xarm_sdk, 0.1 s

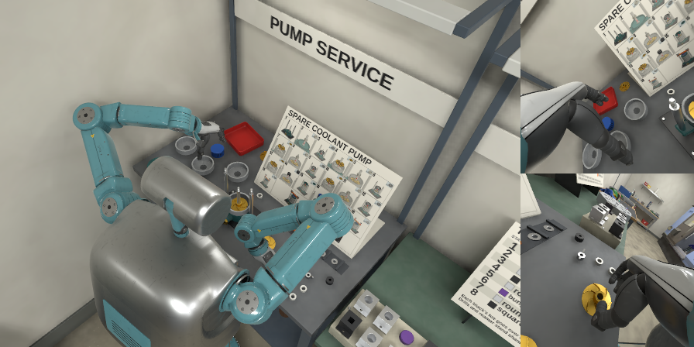R 313 -185 25, 14 -4 -99, -27 -96 0, 25, tips 17 19 107, 17 74 107, 6 43 74. L 491 238 214, 0 -1 -100, -100 5 0, 96, tips 15 12 123, 24 -104 125, 6 -106 126. Base. Camera -222 -476 1240, 53 37 -76, 60 -80 3
right.set_servo_cartesian([312.7, -185.1, 25.0, -179.9, -8.1, -15.5])
right.set_gripper_position(219)
right.move_thumb(16.5, 19.1, 106.5)
right.move_index(16.5, 74.4, 107.4)
right.move_middle(6.3, 43.3, 74.1)
left.set_servo_cartesian([490.9, 237.6, 213.8, -180.0, -0.4, -92.8])
left.set_gripper_position(850)
left.move_thumb(15.1, 12.3, 122.9)
left.move_index(24.1, -104.2, 124.8)
left.move_middle(6.1, -106.4, 125.6)
base.move(0.0, 0.0, 0.0)

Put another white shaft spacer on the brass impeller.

right.move_thumb(16.2, 18.9, 106.7)
right.move_index(16.6, 74.5, 107.2)
right.move_middle(6.4, 43.2, 73.5)
left.set_servo_cartesian([493.6, 227.5, 204.8, -180.0, -0.4, -93.8])
left.set_gripper_position(763)
left.move_thumb(15.1, 0.3, 124.9)
left.move_index(24.1, -96.2, 125.8)
left.move_middle(6.1, -98.4, 125.6)
base.move(-0.1, 0.0, 0.0)
